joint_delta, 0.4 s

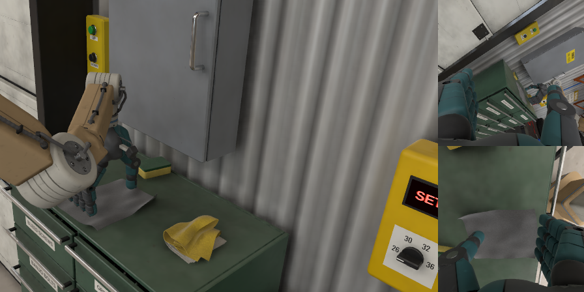R joints 18 40 83 38 -101 -133, 495 -478 67, 1 -1 -100, -70 72 -2, 119, tips 0 -74 181, 43 71 184, 14 71 184, -14 71 184, -43 71 184. L joints 32 17 33 115 -74 35, 646 133 100, 42 -91 -3, -44 -23 87, 156, tips 0 96 180, 43 -93 184, 14 -93 184, -14 -93 184, -43 -93 184. Torso joints 740. Camera -474 -667 634, 91 -8 -40, -4 -99 9

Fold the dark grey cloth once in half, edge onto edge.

R497469547483462527469t500516500i500483500m500483500r500483500l500483500 L500500501500501501500t500500500i500501500m500501500r500501500l500501500
